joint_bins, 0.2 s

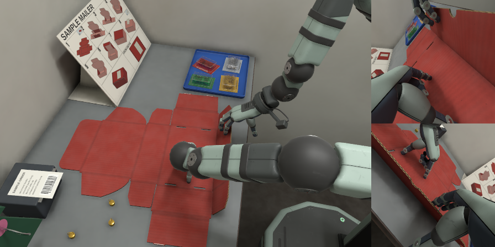R joints 133 -9 22 123 20 26 16, 463 -82 823, 0 0 -100, 100 9 0, 81, tips 13 -11 103, 17 78 106, 3 90 105, -10 90 102. L joints 98 5 25 57 -14 -36 -74, 592 35 771, 0 0 -100, -18 98 0, 61, tips 13 11 103, 13 -89 104, 5 -36 62, -8 -34 56. Torso joints 669. Base. Camera 508 538 1504, 13 -67 -73, -98 -21 2

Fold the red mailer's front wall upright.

125 129 126 118 126 121 122 255 128 128 128 128 128 128 128 128 128 128 128 128 128 128 128 128 128 128 128 146 128 128 128 128 128 128 128 128 128 128 128 128 128 128 128 128
